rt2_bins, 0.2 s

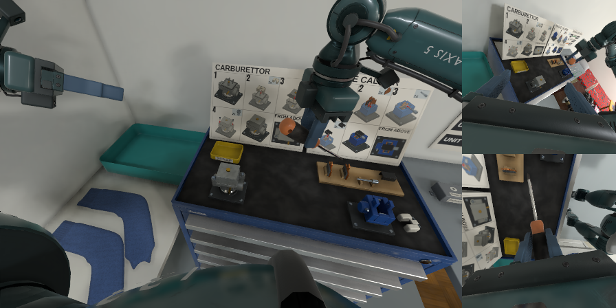R 457 -55 216, 0 4 -100, -94 -35 -1, 27. L 379 318 305, 57 -68 -46, -58 -73 36, 110. Base. Head 15 44. Camera 109 21 474, 69 18 -70, 25 -97 0

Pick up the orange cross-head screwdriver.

0 128 128 128 128 128 128 255 139 109 125 109 137 126 0 128 128 128 128 128
